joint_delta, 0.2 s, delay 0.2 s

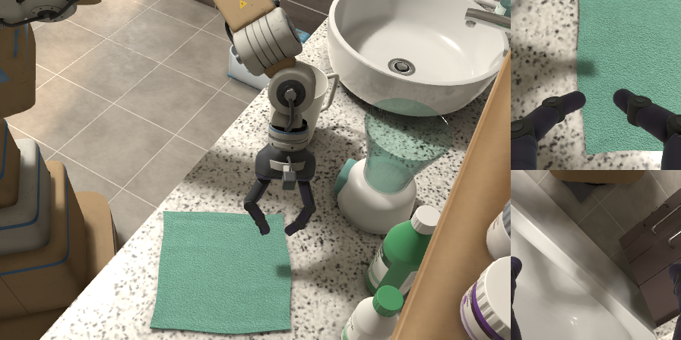R joints 119 -11 -95 80 -84 27 92, 347 5 948, 0 0 -100, 0 100 0, 126, tips 0 -74 146, 0 74 147. L joints -26 123 -4 79 -28 34 -170, 449 596 921, 42 -10 -90, -24 -97 0, 24, tips 0 24 145, 0 -17 145. Torso joints 417. Camera 827 410 1583, -59 21 -78, 25 97 7

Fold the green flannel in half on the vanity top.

R501499500498500501499500 L415511501473593494549502t500499501i500496502
